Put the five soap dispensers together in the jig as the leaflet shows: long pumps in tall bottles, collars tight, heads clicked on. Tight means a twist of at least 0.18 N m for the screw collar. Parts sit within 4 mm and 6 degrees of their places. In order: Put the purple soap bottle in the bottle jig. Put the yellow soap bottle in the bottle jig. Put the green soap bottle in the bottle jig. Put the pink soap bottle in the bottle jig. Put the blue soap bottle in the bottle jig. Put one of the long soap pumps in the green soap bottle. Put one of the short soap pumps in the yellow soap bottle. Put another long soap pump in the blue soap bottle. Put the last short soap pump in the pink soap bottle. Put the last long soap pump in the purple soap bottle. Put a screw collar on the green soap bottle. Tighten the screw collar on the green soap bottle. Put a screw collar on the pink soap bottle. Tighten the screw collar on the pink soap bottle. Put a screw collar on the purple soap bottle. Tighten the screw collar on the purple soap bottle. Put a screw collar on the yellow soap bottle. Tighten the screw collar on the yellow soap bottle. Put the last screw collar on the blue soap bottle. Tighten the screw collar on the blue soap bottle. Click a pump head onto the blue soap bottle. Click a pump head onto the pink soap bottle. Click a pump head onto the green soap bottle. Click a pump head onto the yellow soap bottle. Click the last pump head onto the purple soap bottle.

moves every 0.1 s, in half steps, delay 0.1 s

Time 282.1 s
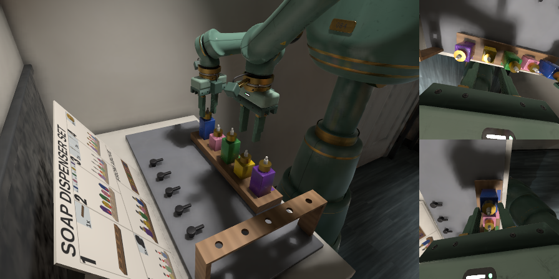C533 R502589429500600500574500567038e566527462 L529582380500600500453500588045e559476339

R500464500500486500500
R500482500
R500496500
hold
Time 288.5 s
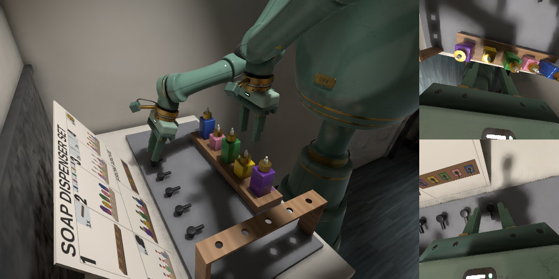C533 R460612395469594484453500588038e533546448 L529582380500600500453500588045e556482330

R500522500
R500522500
R499520502
R500518500
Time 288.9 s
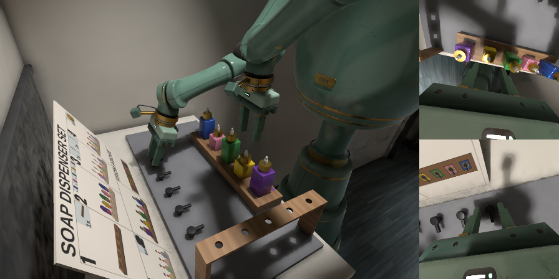C533 R460617395469594484453500588038e532546447 L529582380500600500453500588045e556483330

R500516500
hold
hold
hold
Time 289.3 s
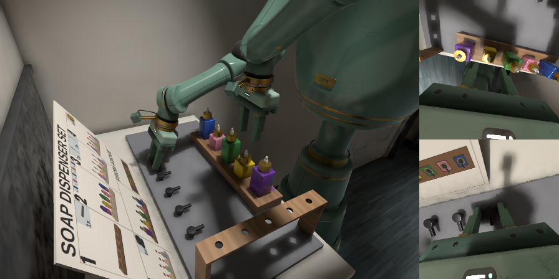C533 R460620395469594484453500588038e531545446 L529582380500600500453500588045e556483330

R502500501
R502500501500500500462
hold
hold
hold
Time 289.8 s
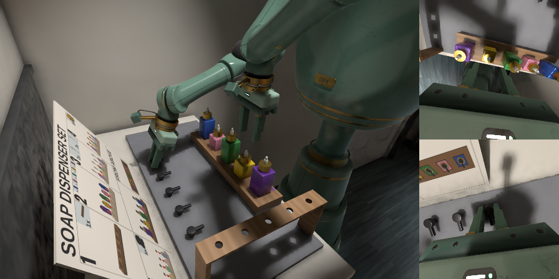C533 R460620395469594484453500588020e531545446 L529582380500600500453500588045e556483330

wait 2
L496498492500500500493
L490496484499500502500
L481492470499500504500
L474490460498500506500
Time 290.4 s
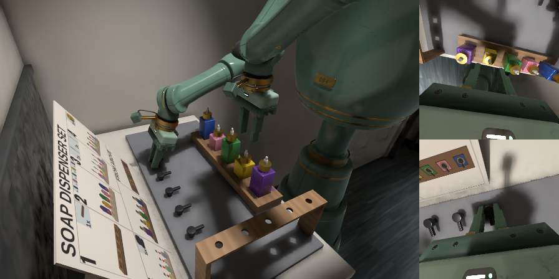C533 R460620395469594484453500588020e531545446 L527581377499600499453500588038e556482328

L466490447496500507500
L461490438495500509500
L460498430495500509500
L461506428494500510500
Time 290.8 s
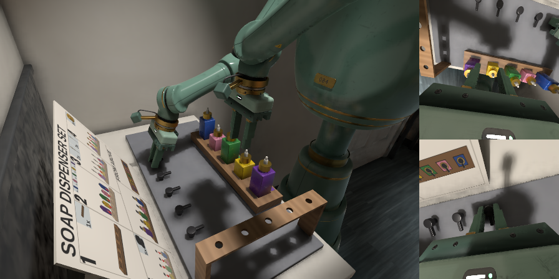C533 R460620395469594484453500588020e531545446 L519579364493600497453500588038e559480322

L463514426494500510500
L464516425494500510500e516518472
Re501502498 L465516423495500509500e520528467
L465516423495498509500
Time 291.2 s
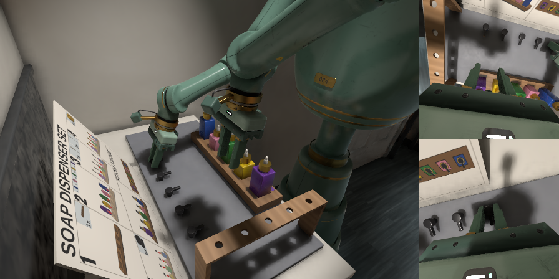C533 R460620395469594484453500588020e531545446 L511583349486599493453500588038e562483317

L467518425494498510500
L466514429494500510500e515524479
L471512439495502509500e518530479
L476510451496500507500
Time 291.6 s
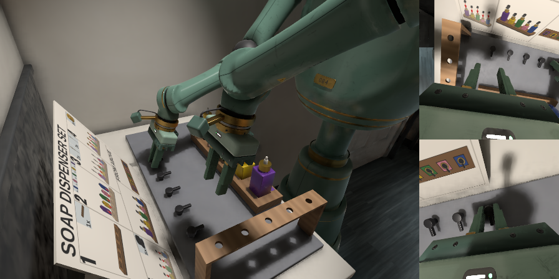C533 R460620395470594484453500588020e531545446 L504586334480597489453500588038e565488312

L483506465
L490506478497500503500
L493502489
hold
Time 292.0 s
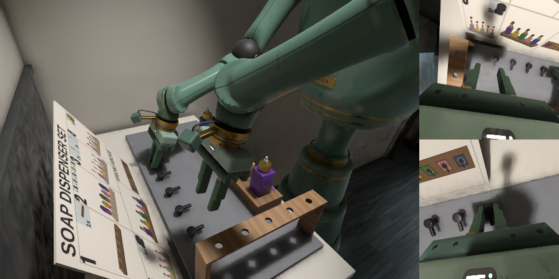C533 R460620395469594484453500588020e531545446 L501587328478597488453501588038e566490311

hold
L502498501
R500498500
R500490500
R500478500
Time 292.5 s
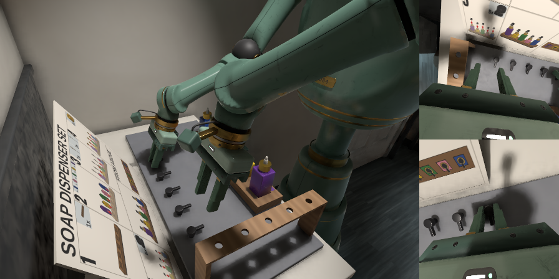C533 R460619395469594484453500588020e531545446 L501587328478597487453501588038e566490311

R502462501
R507450504
R515440513
R525436524
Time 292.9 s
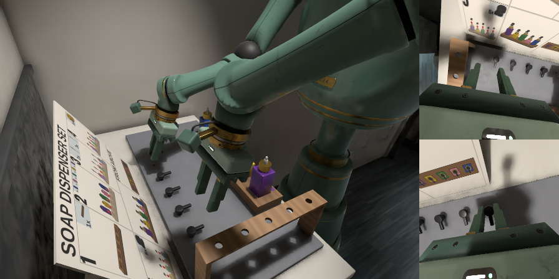C533 R461609396469594484453500588020e535548450 L501587328478597487453501588038e566490311

R533430533
R537428537
R540428536501502498500
R538430535
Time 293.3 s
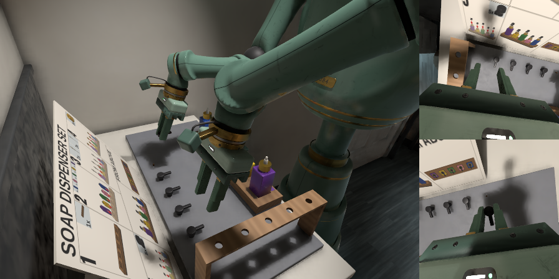C533 R469594403469594483453500588020e543552455 L501587328478597487453501588038e566490311

R540432536501502498500
R543440539
R553460545
R561480552
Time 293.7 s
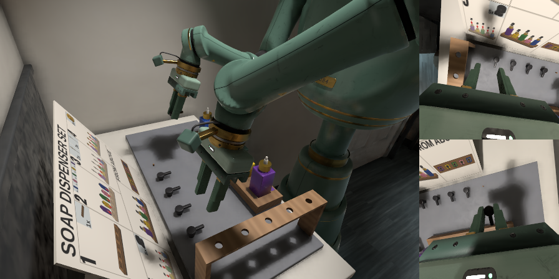C533 R478582411469594484454500589020e552555457 L501587328478597488453501588038e566490311

R568490555
R568492555e563514540
R562496550
R553500542
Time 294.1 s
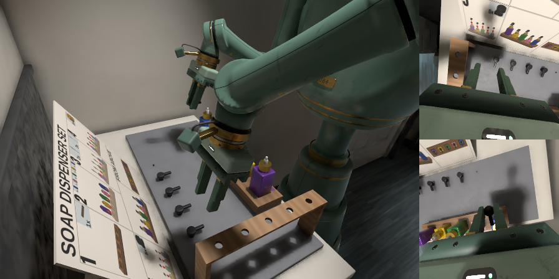C533 R491580422469594484454500589020e565558466 L501587328478597487453501588038e566491311

R544506532
R537512524
R530512517
R521510512
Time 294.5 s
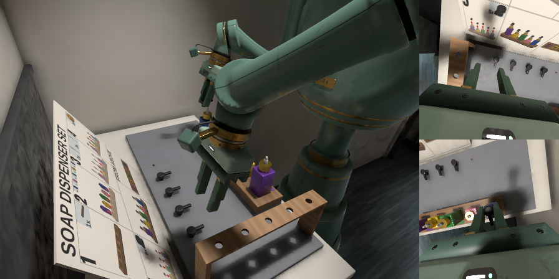C533 R499582427469594484454500589020e572558470 L501587328478597487453501588038e566490311

R510506506
R504502501
hold
hold
hold
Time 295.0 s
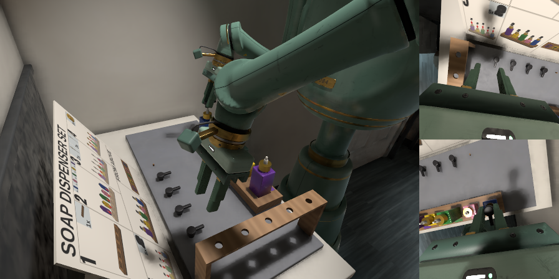C533 R501583429470594484454500589020e575558473 L501587328478597487453501588038e566490311

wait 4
R502502501
R503502503
R503504503
R502504501
R502506501
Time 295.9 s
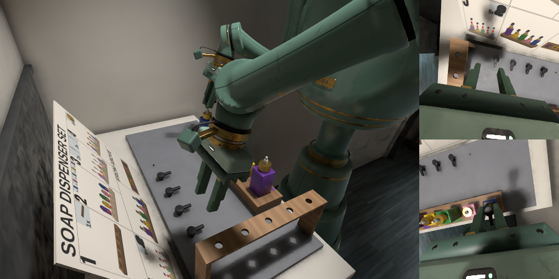C533 R501584429470594484454500589020e575558474 L501587328478597487453501588038e566490311

R500508500
R500508500
R499508502
R499508502
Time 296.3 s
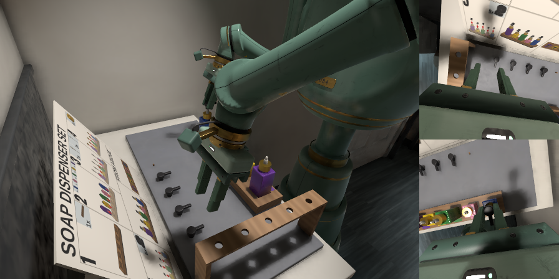C533 R501584429469594484454500589020e576558474 L502587328478597487453501588038e566490311

hold
hold
R502508501
R502510501
R500512500
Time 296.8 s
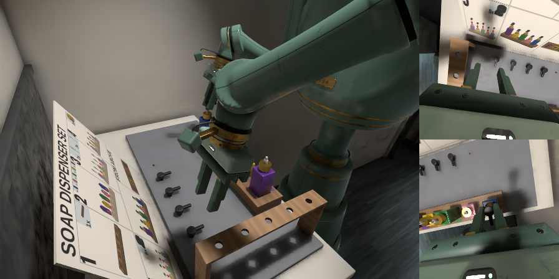C533 R501585429469594484454500589020e576557475 L502587328478597487453501588038e566490311

R499512502
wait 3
R500508500
hold
R502510501
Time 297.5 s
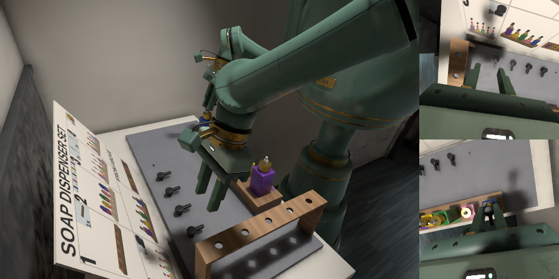C533 R501586429469594484454500589020e576557475 L502587328478597487453501588038e566490311

R502512501
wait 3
R499514502
R499516502
hold
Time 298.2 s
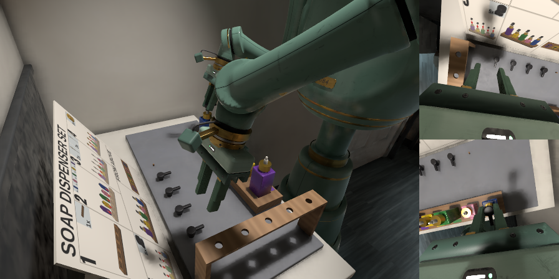C533 R501586429469594484454500589020e576557475 L502587328478597487453501588038e566490311

hold
hold
R500510500
R499506502
R499502502
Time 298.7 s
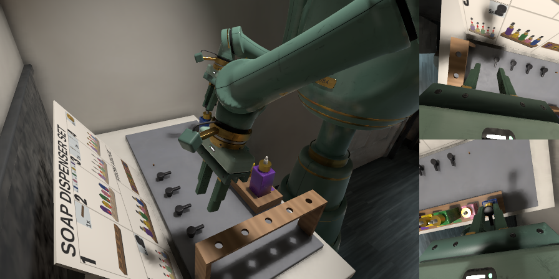C533 R501586429469594484454500589020e576557475 L502587328478597487453501588038e566490311

R500498500
R500496500
R500494500
hold
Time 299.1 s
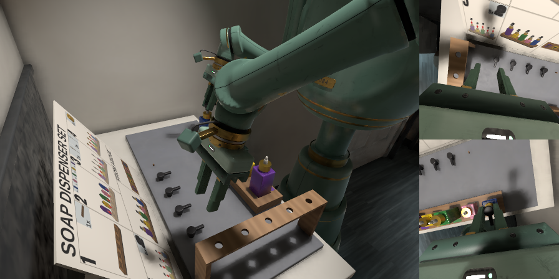C533 R501585429470594484454500589020e576558474 L501587328478597487453501588038e566490311

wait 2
R500502500
R502504501
R502504501
hold
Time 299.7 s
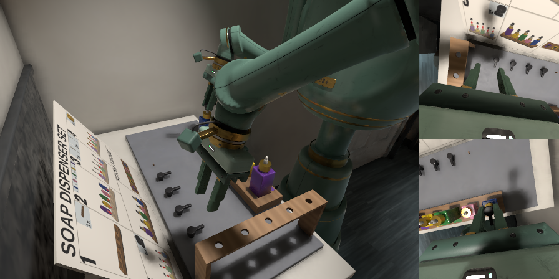C533 R501586429470594484454500589020e576558475 L501587328478597487453501588038e566490311

R500502500
hold
hold
R500502500500500500518
hold
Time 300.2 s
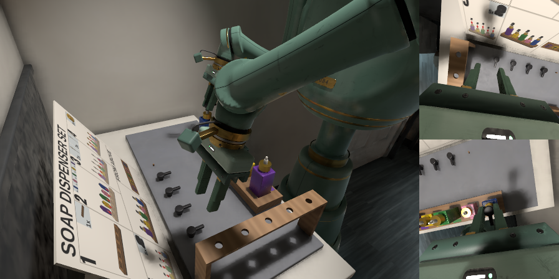C533 R501586429469594484454500589035e576558475 L501587328478597487453501588038e566490311

hold
hold
R502496501
R502490501
R500484500
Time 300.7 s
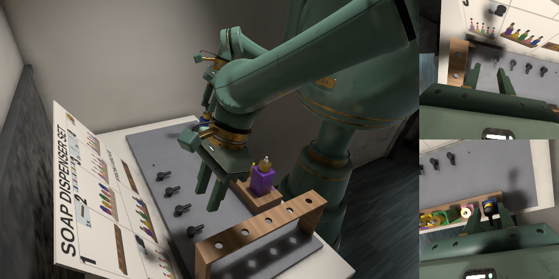C533 R501586429469594484454500589038e576558474 L501587328478597487453501588038e566490311

R500476500
R500468500
R502462501
R502468501
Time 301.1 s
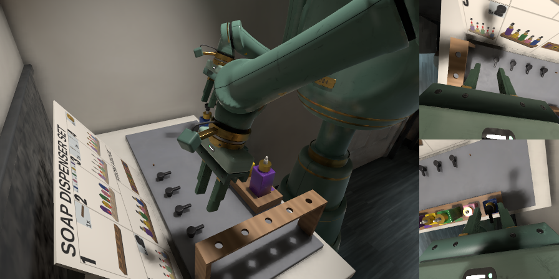C533 R501580429469594484454500589038e575558471 L501587328478597487453501588038e566490311

hold
hold
hold
hold
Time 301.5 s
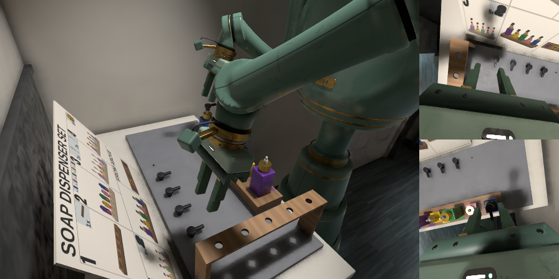C533 R501577429469594484454500589038e575558469 L501587328478597487453501588038e566490311

R494498492
R487498481
R477500465
R468500452500498500500
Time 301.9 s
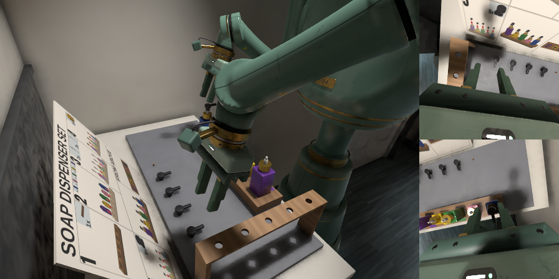C533 R499577425470594484454500589038e572558466 L501587328478597487453501588038e566490311

R458498438
R453502429e440494457
R453516426
R457532430499498502500
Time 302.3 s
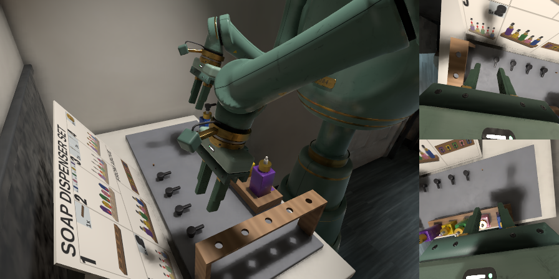C533 R489579411470594484453500588038e560558457 L501587328478597487453501588038e566490311

R460546432
R461552435
R462554434
R462552434
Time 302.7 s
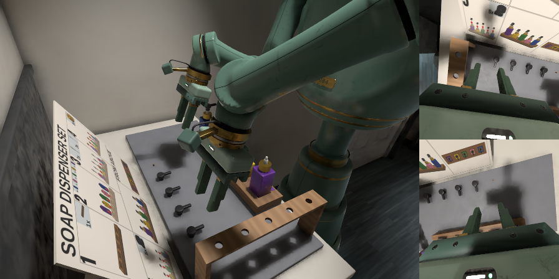C533 R481589397470594484452500588038e550555452 L501587328478597487453501588038e566490311

R462552434
R463552435
R467550446
R474546460
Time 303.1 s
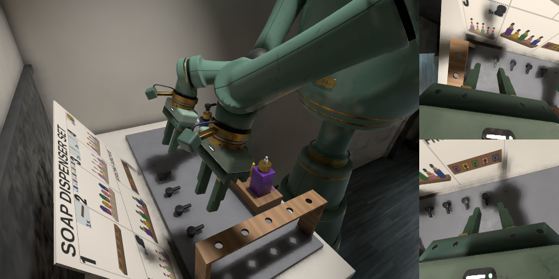C533 R473600384470594484452499588038e541550444 L501587328478597487453501588038e566490311

R481548473
R486548486
R490540494
R494530498
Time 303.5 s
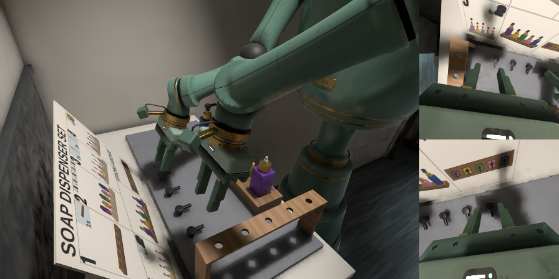C533 R469610380470594484452500588038e536546440 L501587328478597487453501588038e566490311

R498516499
hold
hold
hold
hold
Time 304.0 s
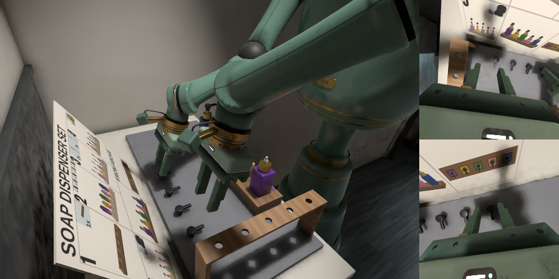C533 R469612379470594483452500588038e535546439 L501587328478597487453501588038e566490311

R500508500
R499518502
R498524499
R500526500
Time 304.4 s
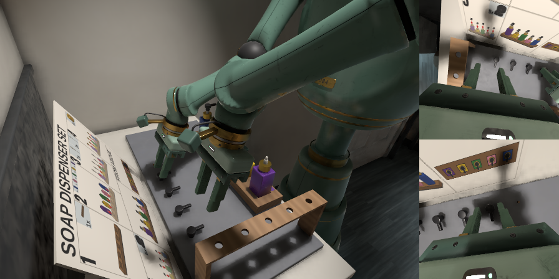C533 R468616379470594484452500588038e534545439 L501587328478597487453501588038e566490311

R500524500
R500518503
R500508500
R502502501
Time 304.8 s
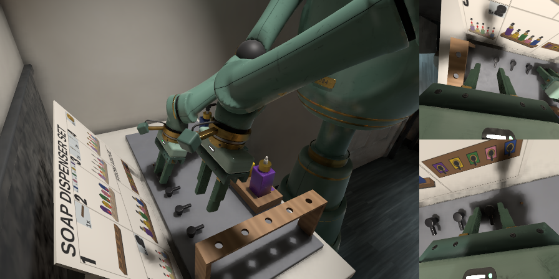C533 R468620380470594484452500588038e533544437 L501587328478597487453501588038e566490311

R500500500
hold
hold
R502498501500500500462
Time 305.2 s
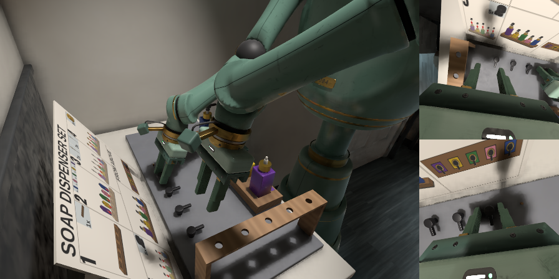C533 R468620379470594483452500588038e533544437 L501587328478597487453501588038e566490311

hold
hold
hold
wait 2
R501490498
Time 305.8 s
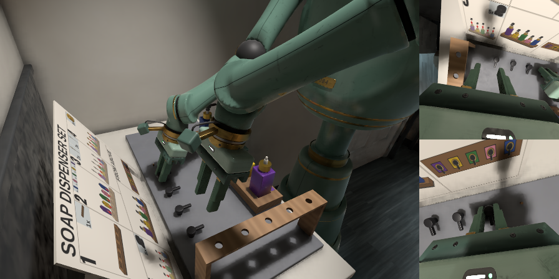C533 R468620380470594483452500588020e533544437 L501587328478597487453501588038e566490311

R501478498
R502462501
R508450506
R520440517501502498500
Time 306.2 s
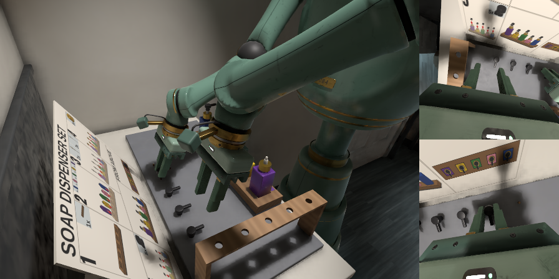C533 R469612380469594483452500588020e536546440 L501587328478597487453501588038e566490311

R534436528e536528538
R543436539
R549436544500502500500
R549436544
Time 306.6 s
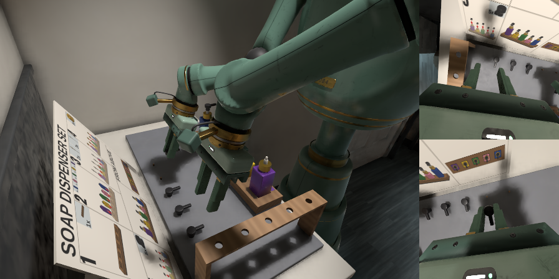C533 R477599387469594483453500588020e545552448 L501587328478597487453501588038e566490311

R552440544501502498500
R559458548
R568476553
R571486555
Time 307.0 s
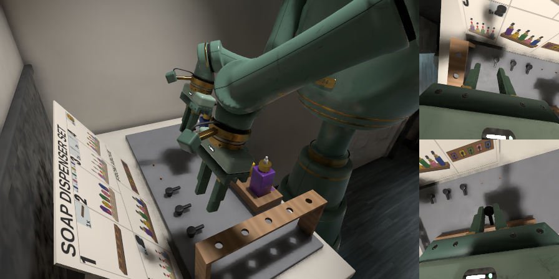C533 R489589397469594483454501589020e558557454 L501587328478597488453500588038e566490311

R571490558
R565494553
R559498545e553502545
R550504534
